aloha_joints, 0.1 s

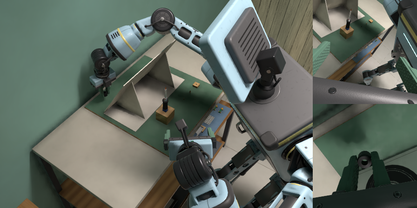R joints -25 133 19 74 -53 60 -108, 560 -516 69, 3 -4 -100, -94 -34 -1, 22. L joints 108 30 -38 99 -51 88 -25, 411 58 383, -36 -80 -48, -93 36 10, 110. Torso joints 380. Base. Camera 691 540 1103, -24 -64 -73, -94 35 0
[1.889, 0.515, -0.666, 1.734, -0.886, 1.541, -0.441, 1.00, -0.431, 2.325, 0.334, 1.285, -0.917, 1.043, -1.880, 0.20, 0.380, 0.000, 0.000, 0.000]

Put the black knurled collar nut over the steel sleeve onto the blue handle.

[1.889, 0.515, -0.666, 1.735, -0.886, 1.540, -0.440, 1.00, -0.284, 2.321, 0.302, 1.371, -0.929, 1.118, -1.835, 0.00, 0.380, 0.000, 0.000, 0.000]
